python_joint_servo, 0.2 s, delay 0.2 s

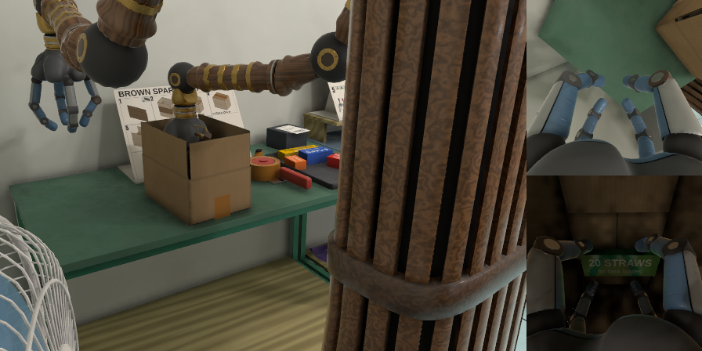R joints -23 22 -2 64 0 -85 -19, 646 17 851, 0 0 -100, 71 70 0, 107, tips 0 -64 179, 63 0 179, 0 63 179, -64 0 179. L joints 25 29 -29 82 15 -103 91, 744 293 1034, 7 -2 -100, -9 -100 1, 50, tips 0 35 179, 35 0 179, 0 -35 179, -35 0 179. Torso joints 628. Base. Camera -439 622 1296, 73 -59 -33, -63 -78 1
right.servo_j([-0.409, 0.388, -0.033, 1.111, 0.009, -1.492, -0.336])
right.gripper.move(0.107)
right.move_thumb(0.000, -0.064, 0.179)
right.move_index(0.063, 0.000, 0.179)
right.move_middle(0.000, 0.063, 0.179)
right.move_ring(-0.064, 0.000, 0.179)
left.servo_j([0.429, 0.505, -0.506, 1.438, 0.257, -1.805, 1.582])
left.gripper.move(0.050)
left.move_thumb(0.000, 0.035, 0.179)
left.move_index(0.035, 0.000, 0.179)
left.move_middle(0.000, -0.035, 0.179)
left.move_ring(-0.035, 0.000, 0.179)
torso.move(0.628)
base.move(0.000, 0.000, 0.000)

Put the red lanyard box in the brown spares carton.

right.servo_j([-0.405, 0.373, -0.035, 1.234, 0.009, -1.599, -0.337])
right.gripper.move(0.109)
right.move_index(0.064, 0.000, 0.180)
right.move_middle(0.000, 0.064, 0.179)
right.move_ring(-0.065, 0.000, 0.179)
left.servo_j([0.429, 0.505, -0.506, 1.439, 0.257, -1.805, 1.582])
left.gripper.move(0.051)
left.move_index(0.036, 0.000, 0.179)
